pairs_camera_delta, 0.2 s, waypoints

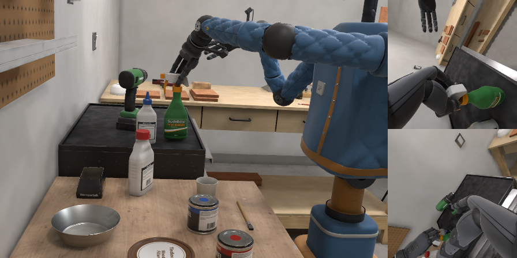R 93 -324 1585, -48 36 -80, -78 24 58, 96, tips 17 -13 122, 29 106 124, 6 107 125, -18 107 121. L -50 -166 1406, -51 84 19, 5 25 -97, 18, tips 17 -27 123, 25 -62 124, 6 -61 125, -14 -61 121. Camera 479, 7 -97 -25

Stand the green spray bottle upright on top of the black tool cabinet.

R: position x=+0 y=+0 z=-1 rotation rx=+0.1 ry=+0.0 rz=+0.1 | L: position x=+0 y=+5 z=+2 rotation rx=+0.0 ry=-0.3 rz=+0.1 grip=-14 thumb thumb_x=+2 thumb_y=-32 thumb_z=-13 index index_x=-1 index_y=+18 index_z=-7 middle middle_x=+0 middle_y=+12 middle_z=-6 ring ring_x=+0 ring_y=+4 ring_z=-1
